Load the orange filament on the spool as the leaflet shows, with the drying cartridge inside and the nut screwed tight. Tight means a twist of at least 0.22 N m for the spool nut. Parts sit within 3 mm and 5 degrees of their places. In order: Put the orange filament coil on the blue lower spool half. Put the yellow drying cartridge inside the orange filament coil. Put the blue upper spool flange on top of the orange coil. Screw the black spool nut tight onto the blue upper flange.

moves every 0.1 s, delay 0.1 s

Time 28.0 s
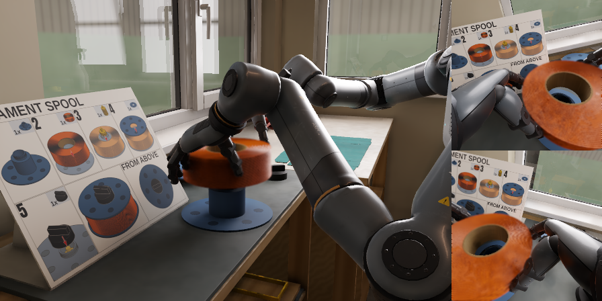C514 R511559493479589460412500547096t517485621i529604624m506607625r482607621e613534559 L494559452514590541596498472096t517511622i528400625m506393625r482393621e553561357

R499500493 L505499506
R500502493498499501500 L505501506501502502500
R501503493 L505502506
R501503492498500501500 L506502507
R500502492 L506502507502502502500
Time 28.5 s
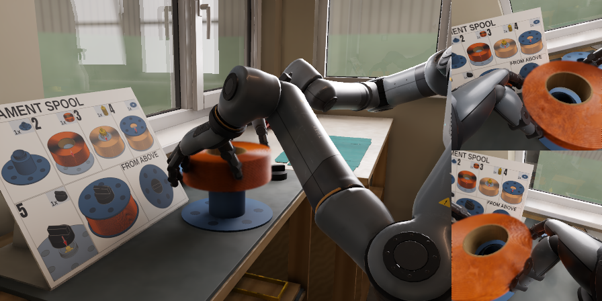C514 R511562493478589460412500547096t517485621i529604624m506607625r482607621e614535558 L494561452513590540596499471096t517511622i528400625m506393625r482393621e554562357

R500502492 L506502506
R500503492499499502500 L506501506
R499502492 L505500507501501502500
R499501492 L505500507
R499499492 L505500507
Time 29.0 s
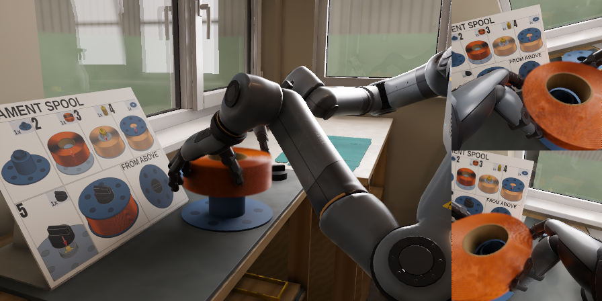C514 R511565493477589460412498547096t517485620i529604624m506607625r482607621e615538558 L494564453511591540596500472096t517511622i528400625m506393625r482393621e555563356

R500498492 L505499506502502501500
R500497492
hold
hold
hold
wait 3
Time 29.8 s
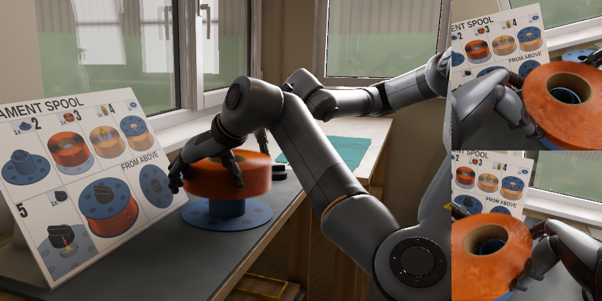C514 R512566493477589460412498547096t517485620i529604624m506607625r482607621e615538558 L494564453511591540596501471096t517511622i528400625m506393625r482393621e555563356

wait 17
L505497506
R499496491
L505497505
R500497491 L505498505
R500498491 L505498505
R499499491 L504499505
R499499492 L504500506
R499500492 L505501506
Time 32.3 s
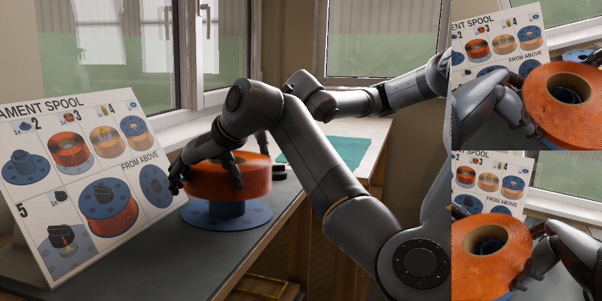C514 R511567493477589460412498547096t517485620i529604624m506607625r482607621e615539558 L494565452511591540596501471096t517511622i528401625m506393625r482393621e556563356

R499501492 L505500506
R500500492 L505500506
R500499493 L504500507
R500498493
hold
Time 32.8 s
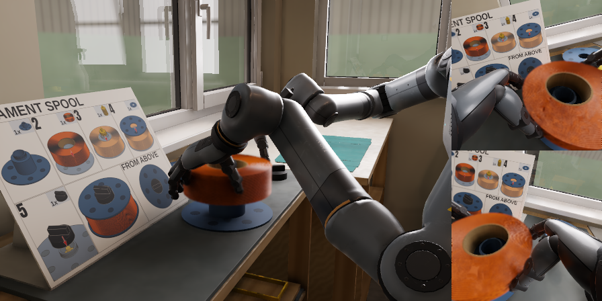C514 R512569493477589460412498547096t517485621i529604624m506607625r482607621e616540558 L494567452511591540596501471096t517511621i528401625m506393625r482393621e557564356

R500496492498499501500
hold
hold
R499496492 L504498505
R498497492 L504499505
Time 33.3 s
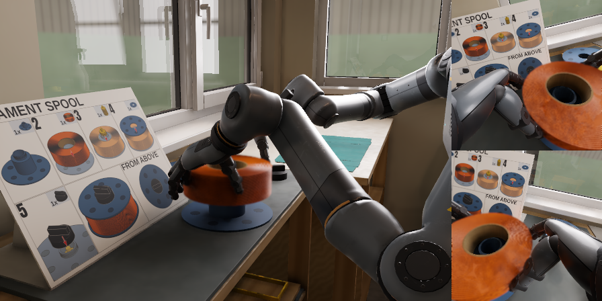C514 R512569493476588459412498547096t517485621i529604624m506607625r482607621e616540558 L494567452511591540596501471096t517512621i528401625m506393625r482393621e557564356

R498498492 L505500505
R499499492 L505501506
R499500492 L506501506
R499501492 L506502506
R500502492 L505503506
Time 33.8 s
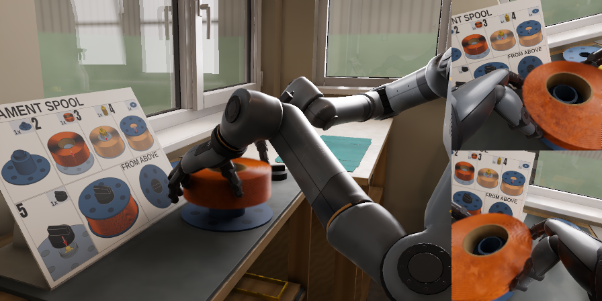C514 R511571493476588459412498547096t517485620i529604624m506607625r482607621e616541557 L494569452511591540596501472096t517511621i528401625m506393625r482393621e558564355

R500503492e496501498 L504503507
R499504492 L504503507
R499504492 L504504506
R500504492 L504505506
R500504492 L504505507
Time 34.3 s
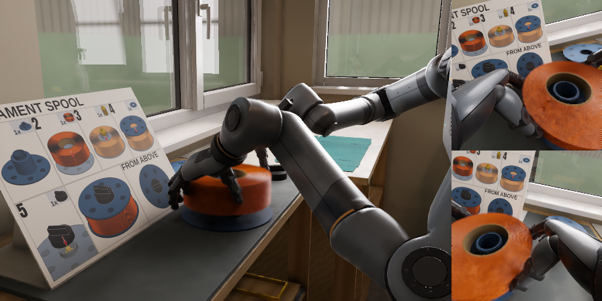C514 R511575493476588459412498547096t517485620i529604624m506607625r482607621e617542557 L494573452511591540596501471096t517511621i528401625m506393625r482393621e560566355

R500504492 L504505506
R500505492 L504504505
R500504492 L505504505
R499503492 L505504506
R499502492t510506502 L505503506
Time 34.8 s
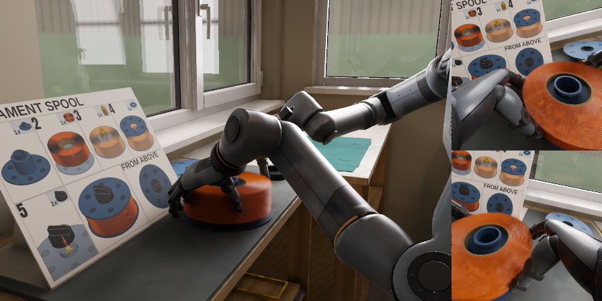C514 R512580493476588459412498547096t517485620i529604624m506607625r482607621e618544556 L494578452511591540596501471096t517512621i528401625m506393625r482393621e561567355

R499502491 L505502506
R499501491t509506502 L505501506
R499500492 L505501507
R499500492
R499501492 L505499508
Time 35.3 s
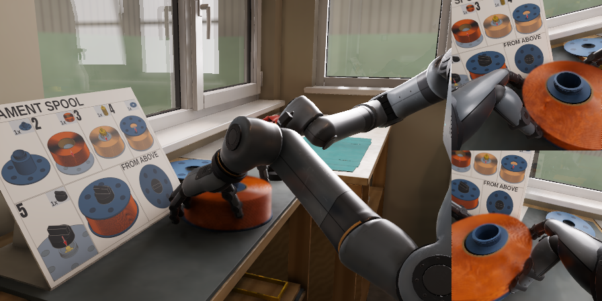C514 R512582493476588459412498547096t517484620i529604624m506607625r482607621e618545556 L494580452511591540596501471096t517512621i528401625m506393625r482393621e562567355

hold
hold
R500500494500500499500 L504500506501502501500
R500499496501500499500 L503500505500502501500
R501500498502500498500t508506501 L502499502499501501500
R502499500503500497500 L501499500498501501500
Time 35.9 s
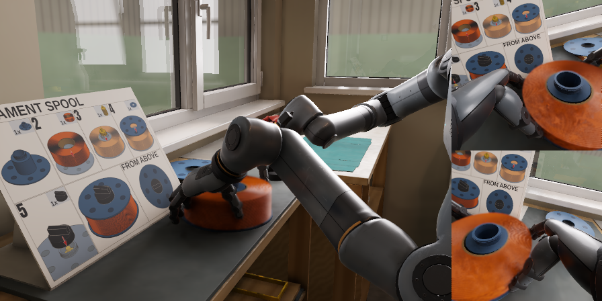C514 R512582493478589461412498547096t519485621i529602624m506607625r482607621e617545556 L494580452511591539596501471096t519511622i528401625m506393625r482393621e562567355

R502499502504500496500 L501499499496500501500t505497501
R501498503505500496500t504504501 L500500498496500501500t503497501
R502498503505500496500t502503501 L500499498496500501500
R502497503505500497500t500503501 L500499499496500501500t500497500
R501498502504500498500t498503501 L500499500496500500500
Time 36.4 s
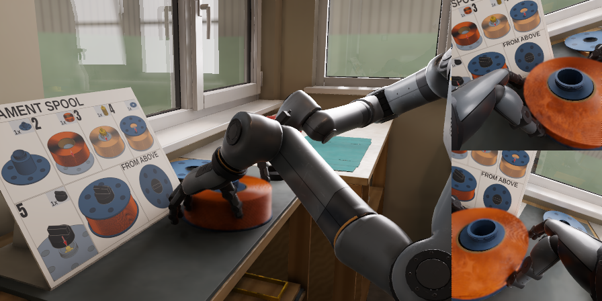C514 R513581495483593468412500547093t523490622i528592627m506607625r482607621e615542556 L494580451510594532596500470095t522510622i528405626m506393625r482393621e560565355

R500499502503500498500t495499500i500499500 L499498500t498498500
R500497501t495497500i501511498e496494501 L500496499499500500500t498499500
R500493501501500499500t496496500i501514497 L500492498t498499500i500502500
R500486501502500499500i501512497 L499486496t497503500i500501500
R500481501503500498500 L497482495499500501500t498504500i500499500
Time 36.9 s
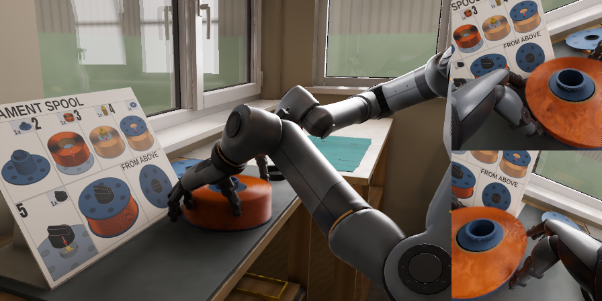C514 R513578496486595472412500547096t518487622i529603624m506607625r482607621e612539557 L493577450510595530596500471092t519509622i528407626m506393625r482393621e558564355

R499478501504500498500 L496479495t498504500i501494499
R499477500505500498500 L497478495i501489498
R500478500504500497500 L497479495i501490498
R501480500504500498500 L498480496499500500500i501493498
R501485501503500499500 L499485496
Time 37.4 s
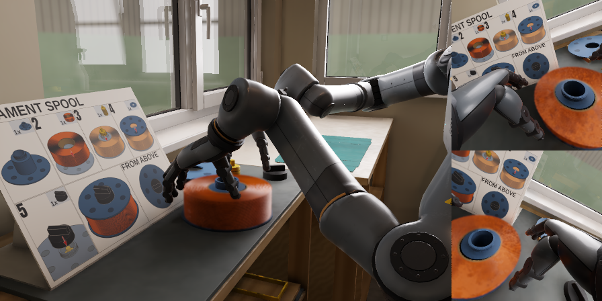C514 R513567497489597479412500547096t518487622i529605624m506607625r482607621e607533557 L492566447509595529596500471096t517513622i529395624m506393625r482393621e554560355

R501491501502500499500 L500490497e496493497
R501495501 L500495498
hold
hold
hold
R500499501t499513502i499495501m500494500r500495500 L500499500
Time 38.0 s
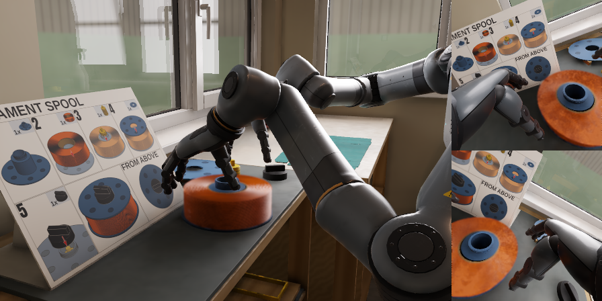C514 R514564497490598481412500547096t518487622i529605624m506607625r482607621e607532557 L492563446509595529596500471096t517513622i529396624m506393625r482393621e553559354

R500499502t499518502i499489501m500489500r501489500 L500499499500501500500
R499497504501498500500t500517501i499489500m500488500r501488500 L499499499
R499496506t500513500i499492499m500488500r501489500 L499499498500501500500
R498495508501497499500t500513500i499492499m500488500r501488500 L499498497500502500500
R497496510502496499500t500515500i499489500m500488500r501488500 L498499496500503500500
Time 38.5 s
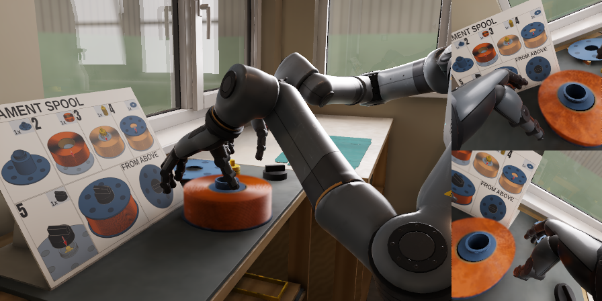C514 R513563500491598482410500544063t517510623i528590625m506590625r484590621e608531557 L491562445510595528595500469096t517513622i529396624m506393625r482393621e553558353

R496495511502496500500t500515500i499488500m500488500r501488500 L497499495500503500500
R496494512502496500500t500511500i499488500m500488500r501488500e505491505 L497499495500502500500
R496494514503495499500i499488500m500488500r501488500e504489505 L497498494500503500500
R496496515503494499500t500501500i499489500m500489500r501489500 L496498494500503500500
R496496515502494499500t500501500i500495500m500495500r500495500 L496498494500503500500
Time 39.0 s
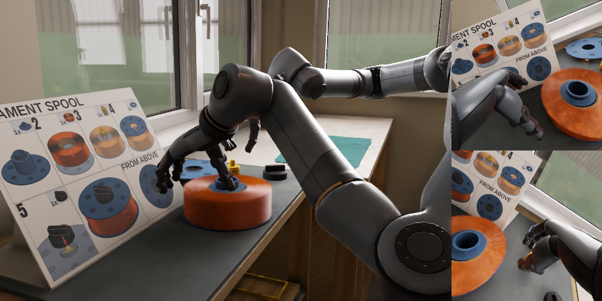C514 R511560507494599486407499536029t517525624i526571625m506571625r485571621e610526560 L489562442511595528593500463096t517513622i529396624m506393625r482393621e553557352

R497497515502494499500m500499500r500497500 L497498494500504500500
R497498514503494499500t501512497i500494498m500497499 L497498494500504500500
R497500514503494500500t500502500i500498500m500499500 L496498493500504500500
R497502513503494500500t501508498i500494499m500496499 L495498493500504500500
R497504512503494499500t499495501i500502501m500500501 L495497493500504500500
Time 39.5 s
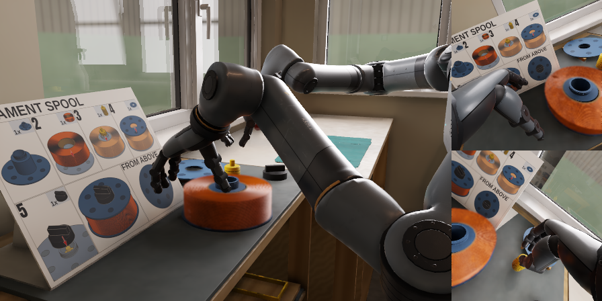C514 R509560514497599490403499525019t517531623i525566624m506567624r486568621e612524561 L487561439513595527590500457096t517513622i529396624m506393625r482393621e553556350

R497505511503494499500 L497498493500504500500
R498504509503494499500t499494501m500501500 L497498493500503500500
R499505507503494499500 L497498494500503500500
R498505506502494499500 L496498494500503500500
R498506505502495500500 L496498494500503500500
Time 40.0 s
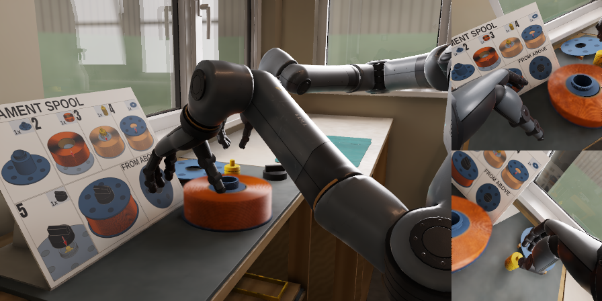C514 R508563519499600495401500514024t516526623i525567625m506567624r486568621e613523561 L486560436515595526587500451096t517513622i529396624m506393625r482393621e553554348

R499506503502496500500 L497499494500503500500
R500507501502496499500 L498499495500503500500
R500506500502496499500 L498499495500502500500
R500505500501497500500 L498498496500502500500
R500504501501497500500 L498499496
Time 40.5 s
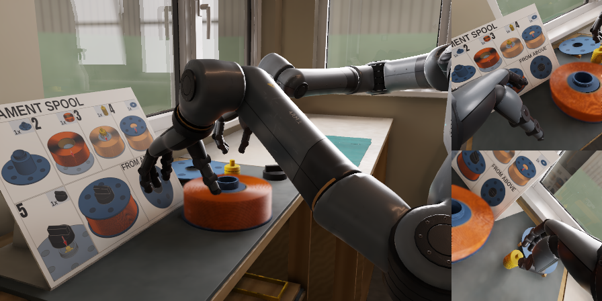C514 R508566520500600498400500506025t516526623i525568625m506567624r486568621e613524561 L484559433516595525585500447096t517513622i529396624m506393625r482393621e554554347

R500503501 L499499498500501500500
R500502500501499500500 L500500499500501500500
hold
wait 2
R501501500
R501503500500500501500
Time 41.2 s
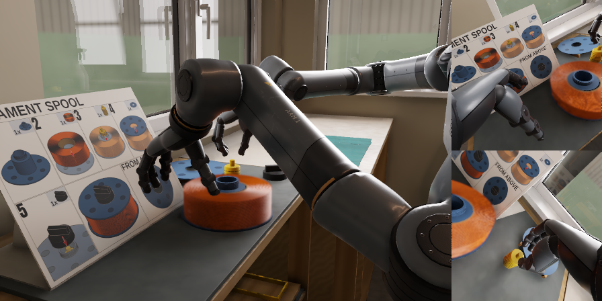C514 R508567521501600500400501504025t516526623i525568625m506567624r486568621e613524561 L484559432517595525584500446096t517513622i529396624m506393625r482393621e554553347

R501504500
R501506499500500501500
R501508499500500502500
R501509499500500502500
R501507500500500502500
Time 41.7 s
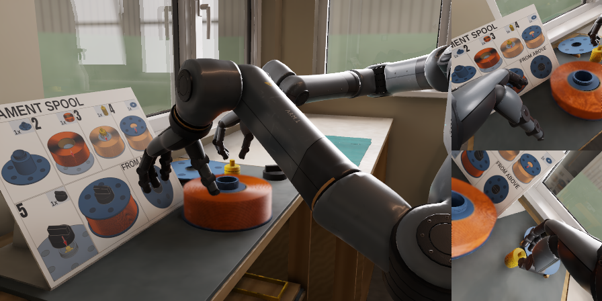C514 R508570520498600500400498504025t516526623i525568625m506567624r486568621e615526561 L484559432517595525584500446096t517513622i529396624m506393625r482393621e554553347

R500506500500500502500
R501505500
R501504500500500501500
hold
hold
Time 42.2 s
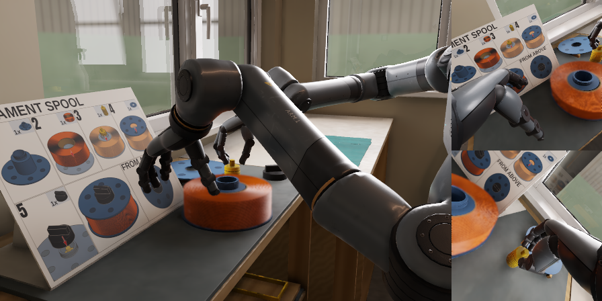C514 R508573520496600500400496504025t516526623i525568625m506567624r486568621e616528561 L484559432517595525584500446096t517513622i529396624m506393625r482393621e554553347

hold
Rt500505500i500495500m500496500r500495500
hold
Ri499494500m500496500r501494500
Rt500504500i499494500m500496500r501494500
Ri499494500m500496500r501494500
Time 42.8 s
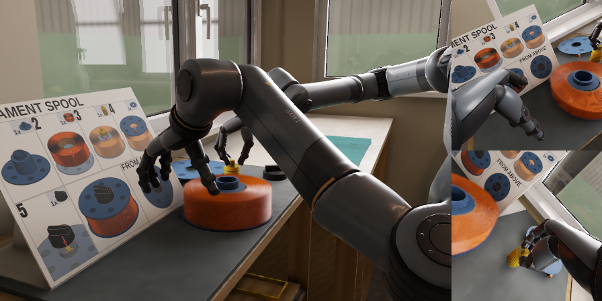C514 R508573520496600500400496504015t517531623i525562625m506563624r486562621e616528561 L484559432517595525584500446096t517513622i529396624m506393625r482393621e554553347

Rt500503500i499494499m500496500r501494500
Rt500503500i499494499m500495500r501494500
Rt500504500i499494500m500495500r501494500
Rt501500500i500499500m500501500r500497499
Rt501505498i500498498m500500499
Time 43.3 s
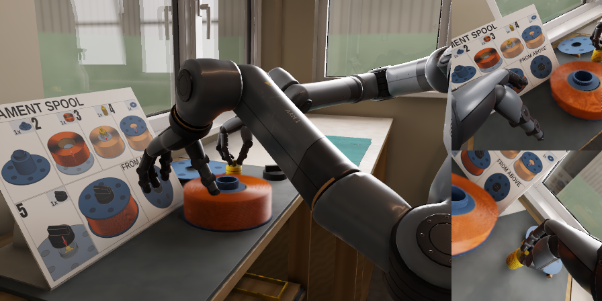C514 R508573520495600500400495504006t516533624i524555625m506558625r487553621e616528561 L484559432517595525584500446096t517513622i529396624m506393625r482393621e554553347

Rt501511496i500496497m500499498
Rm500497499
Rt501507498
hold
hold
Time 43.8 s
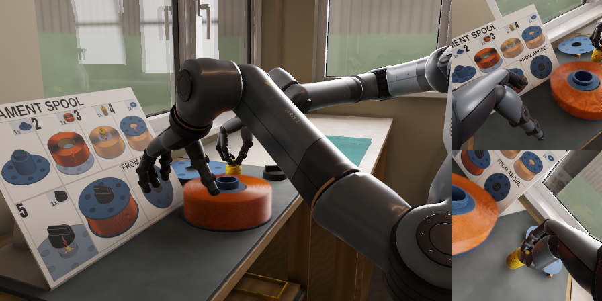C514 R508573520496600500400496504005t517535623i524555624m506559625r487553620e616528561 L484559432517595525584500446096t517513622i529396624m506393625r482393621e554553347

R500498500t501507498
R501495500
R501493499t501508498m500496498r500499500
R500492499
R499493499i500495499
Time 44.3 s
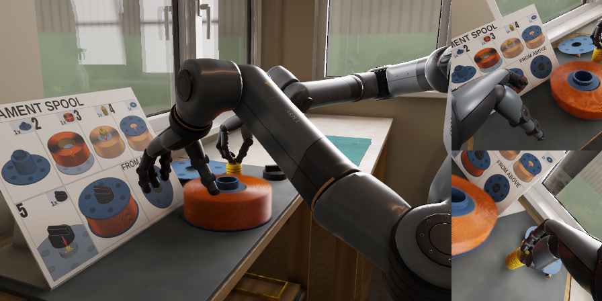C514 R509571520496600500400496504005t517535623i524555624m506559624r487552620e616527562 L484559432517595525584500446096t517513622i529396624m506393625r482393621e554553347

R499495500
R500497500t501509497
Rt501510497i500494498m500495498
hold
hold
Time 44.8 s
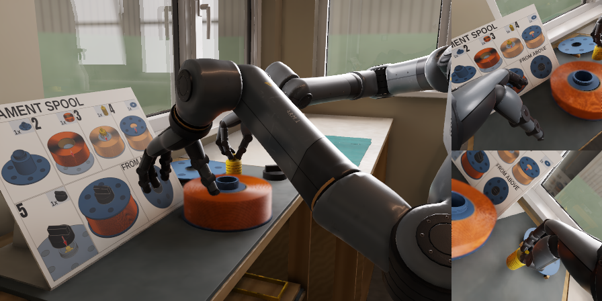C514 R508569520495600500400496504004t517536623i524554624m506559624r487552620e616526562 L484559432517595525584500446096t517513622i529396624m506393625r482393621e554553347

R500498500
R501496500t501511497e500494501
R501492501
R501490501
R500486499
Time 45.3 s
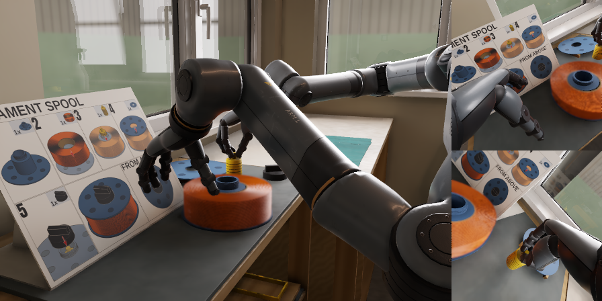C514 R509567520496600500400496504004t517536623i524554624m506559624r487552620e616524562 L484559432517595525584500446096t517513622i529396624m506393625r482393621e554553347

R500484497
R500483496
R500483496
R499483493
R499483490
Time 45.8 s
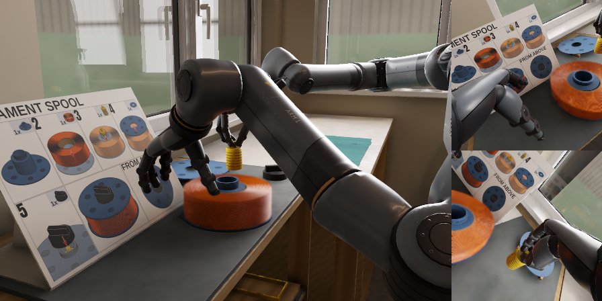C514 R508559519495600500400495504004t517536623i524554624m506559624r487552620e614521562 L484559432517595525584500446096t517513622i529396624m506393625r482393621e554553347

R498484487
R497485485
R497488483
R498490481
R499493478
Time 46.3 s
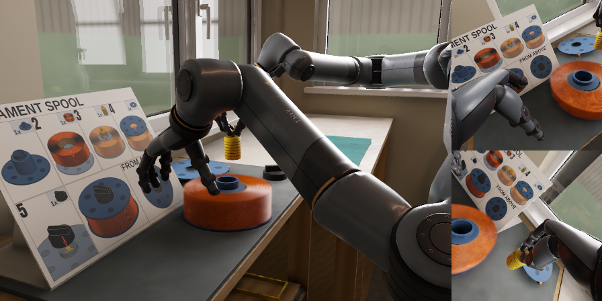C514 R507551511496600500400496504004t517536623i524554624m506559624r487552620e608520560 L484559432517595525584500446096t517513622i529396624m506393625r482393621e554553347

R498494474
R497497470
R496498468e479498489
R497498468
R498497469
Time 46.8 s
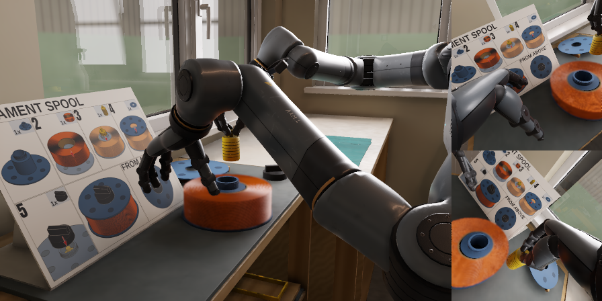C514 R506549496496600500400496504004t517536623i524554624m506559624r487552620e598520555 L484559432517595525584500446096t517513622i529396624m506393625r482393621e554553347

R497498470
R497499472
R497500474
R497501477
R498503481
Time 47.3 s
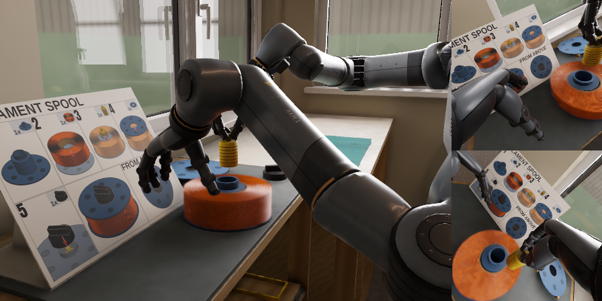C514 R504549481496600500400496504004t517536623i524554624m506559624r487552620e589521547 L484559432517595525584500446096t517513622i529396624m506393625r482393621e554553347

R499503485
R499503488 L500500500
R499502491
R499502493
R500502496
